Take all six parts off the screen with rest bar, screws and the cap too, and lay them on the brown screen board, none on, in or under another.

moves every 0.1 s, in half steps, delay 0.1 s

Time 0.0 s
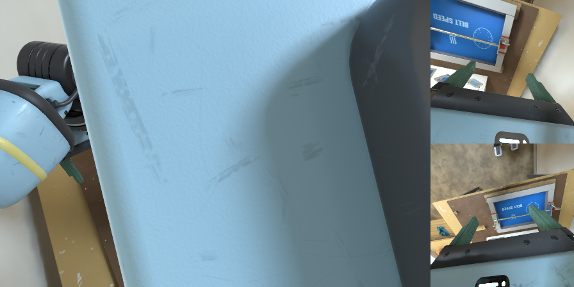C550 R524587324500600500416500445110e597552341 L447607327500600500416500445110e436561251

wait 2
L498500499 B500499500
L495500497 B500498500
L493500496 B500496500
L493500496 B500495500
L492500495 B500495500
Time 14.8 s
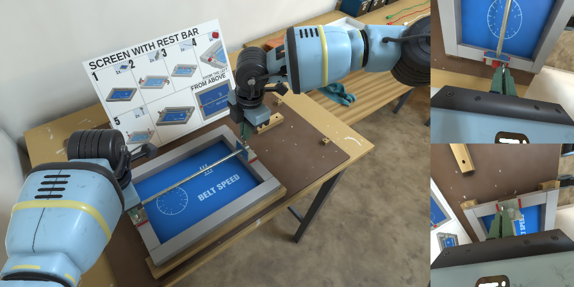C550 R519638371500600500557500418003e593566355 L452639318500600500556500417004e460575241

R500502500500408500500 L499498502500432500500
R500502500499406502500 L499500502500430500500
R500502500500404500500 L501500503500428500500
R501502498500406500500 L501500503502430501500
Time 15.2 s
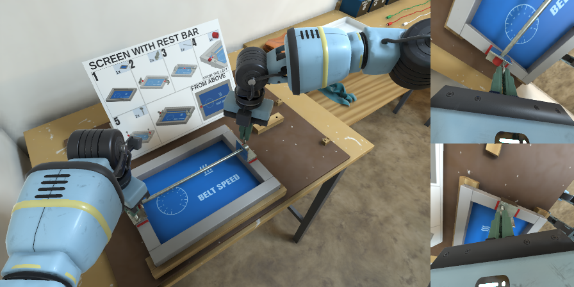C550 R519638371500600500596500471003e593568356 L452639318501600499589499454004e460575242

R501502498500406500500 L501500503502430501500
R500500500500406500500 L499500502500432500500e502492501
R500500500498406499500 L502500501500432500500
R500500500498406499500 L502500501500432500500
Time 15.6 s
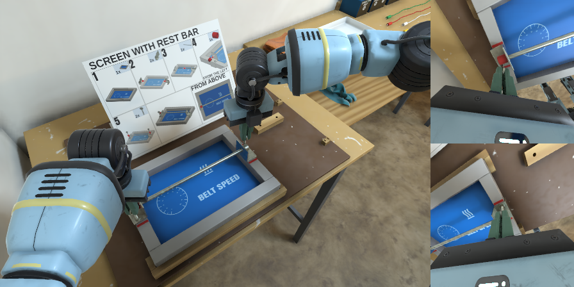C550 R519638371500600501592500540003e594569357 L452639318501600500600499503004e460575242

R500500500499406502500 L502500501500432500500
R501500498499406502500 L502500501500432500500
R498500499499406502500 L502500501500430500500
R498500499500406500500 L500498500500430500500
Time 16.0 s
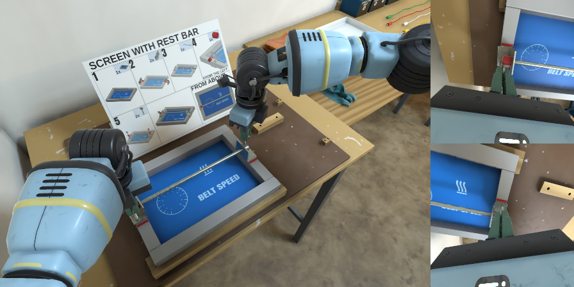C550 R519638371500600500544500590003e594571357 L452639318500600500585500552004e460574242

R497500501500406500500e498500499 L501498498500432500500
R497500501499406502500 L501498498500432500500e500492500
R498500499499408502500 L500498500500432500500
R498500499499406502500 L499498502500432500500
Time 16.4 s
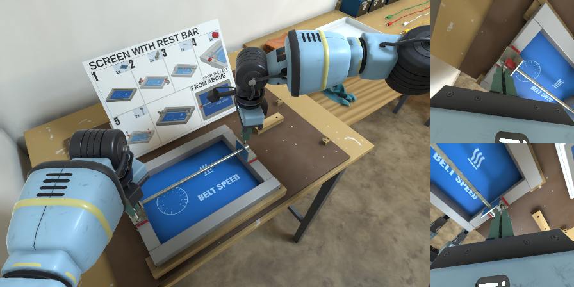C550 R519638371501600501476500597003e594572357 L452639318500600500549500587004e460574242

R498500499497406501500 L497498501500432500500
R498500499497406501500 L498498499500432500500
R498498499497406501500 L498498499500430500500
R499498497496406502500 L498498499500430500500
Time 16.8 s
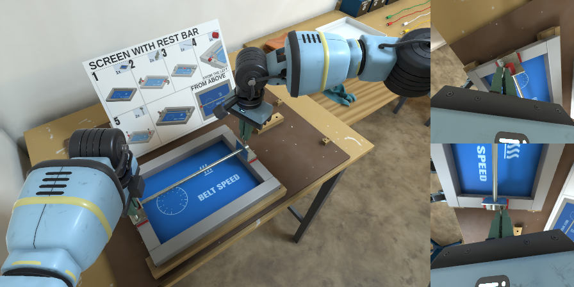C550 R519638371501600501419500559003e594573357 L452639318500600500500500600004e460574242

R499498497496408502500 L500498500500432500500e501492498
R499498497497406501500 L500498500500432500500
R499498497497406501500 L500498500500432500500
R499498497499406502500 L500498500500432500500
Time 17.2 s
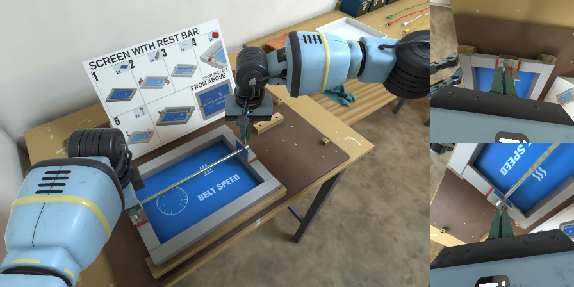C550 R519638371500600500400501493003e594574358 L452639318501600499451501587004e460573242

R500498496499406502500 L501498498502432501500
R499498497498406499500 L501498498502432501500
R499500497498406499500 L500498500500432500500e501492498
R499500497500414500500 L500498500500436500500
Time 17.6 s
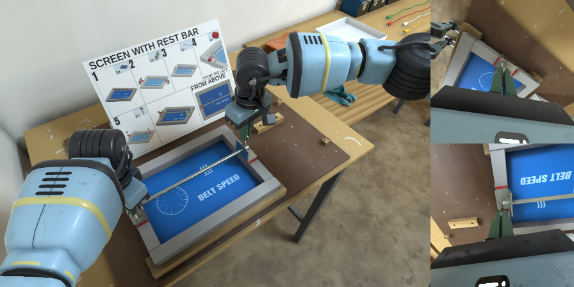C550 R519638371501600500428501431003e595575358 L452639318500600500415500552004e460573242

R501500498499446502500 L502498501500460500500
R500500500497480501500
L500498500501498498500
R498500499500500500500
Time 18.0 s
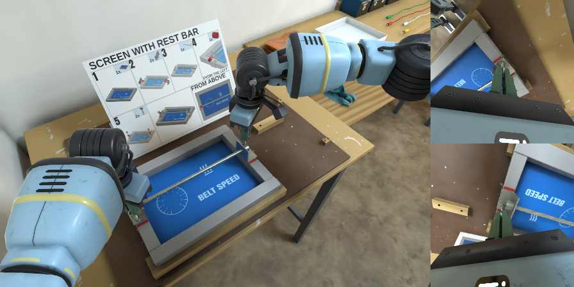C550 R519638370500600500454500411003e595576358 L452639318500600500405500530004e460572242

hold
R500498500 L500496500
L499494502
R500496500 L500492500
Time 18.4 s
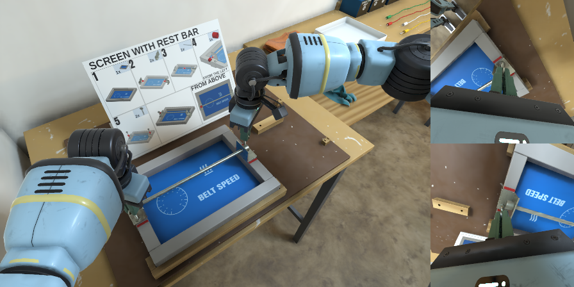C550 R519638370500600500454500411003e595576358 L452639318500600500405500530004e460572242

R500494500
hold
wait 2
R501498498 L501498498
R501502498 L501502498
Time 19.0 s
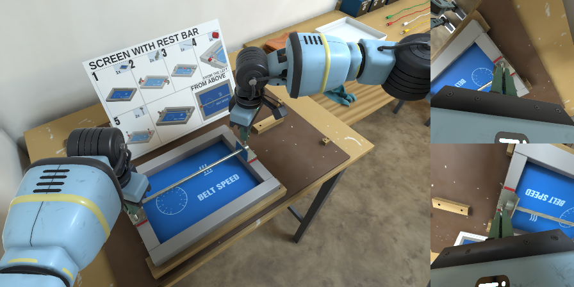C550 R519638370500600500454500411003e595576358 L452639318500600500405500530004e460572242

hold
hold
hold
R501500498500500500534 L501498498500500500533
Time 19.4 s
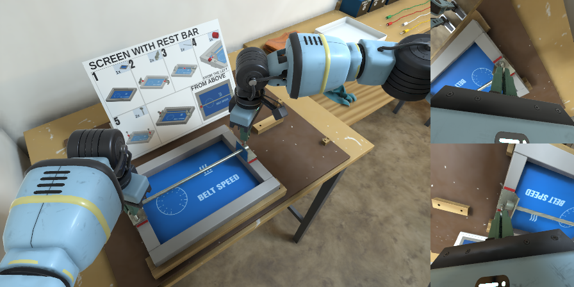C550 R519638370500600500454500411003e595576358 L452639318500600500405500530004e460572242

hold
hold
hold
hold
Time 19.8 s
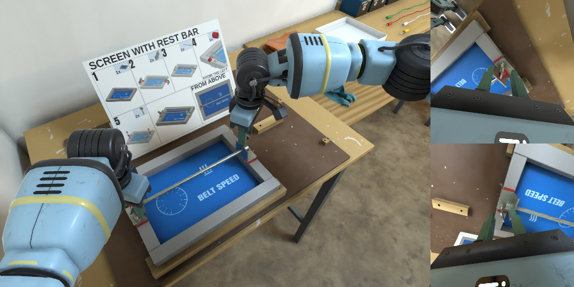C550 R519638370500600500454500411037e595576358 L452639318500600500405500530037e460572242

hold
R500500500500508500500 L500500500500506500500
R500500500500544500500 L500500500500542500500
R500500500500582500500e498490499 L500500500500582500500
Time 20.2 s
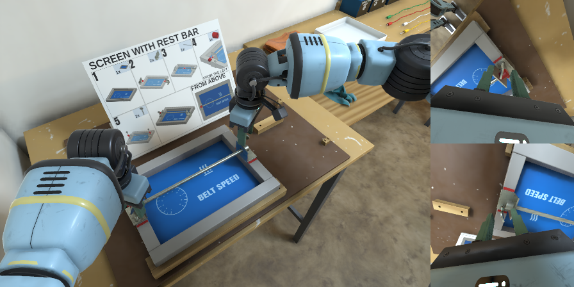C550 R519639370500600500449500414037e595576358 L452639318500600500406500535037e460572242

R499500502500600500500 L500500500500602500500
R500500500500604500500 L500500500500606500500
R500500500500606500500 L500500500500606500500e501496498
R502500501500606500500 L500500500500604500500
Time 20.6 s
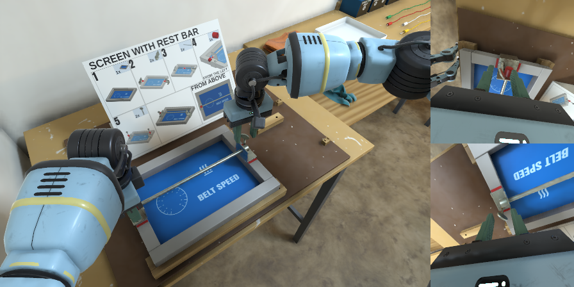C550 R519639370500600500404500471037e595575358 L452639318501600500455500589037e460573242

R502500501500606500500 L500500500502604501500
R500502500500606500500 L500502500500606500500
R497500501500606500500 L500500500500606500500
R498500499502604501500 L500500500500606500500
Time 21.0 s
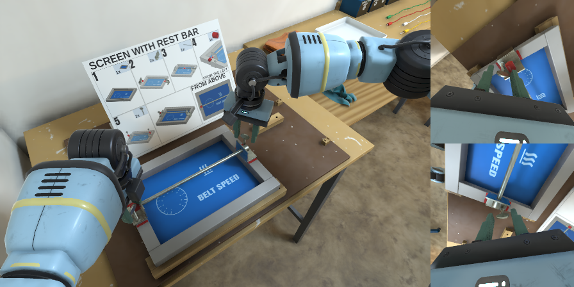C550 R519639370501600500412501548037e594574358 L452639318500600500531500595037e460574242

R500500500502604501500 L500500500500606500500e500498500
R500498500500606500500 L500498500500606500500
R499498502500606500500 L500498500501604498500
R500500500500604500500e498488496 L500500500501604498500
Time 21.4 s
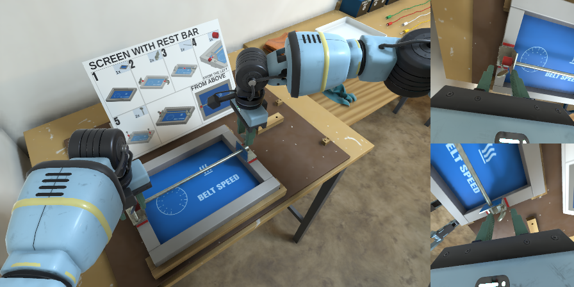C550 R519639371500600500472500596037e594573358 L452639318500600500589500545037e460574242

R501502498500604500500 L500500500500606500500
R500500500500598500500 L500500500500598500500
R500502500500562500500 L500502500500562500500
R500498500500524500500
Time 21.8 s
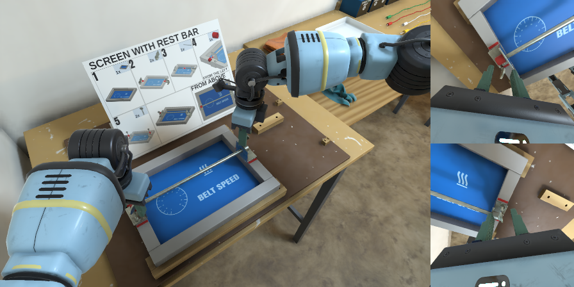C550 R519639371500600500542500591037e594572357 L452639318500600499597500475037e460575242

L500498500500504500500
R500500500
hold
R500500500500498500463 L499500502500500500463
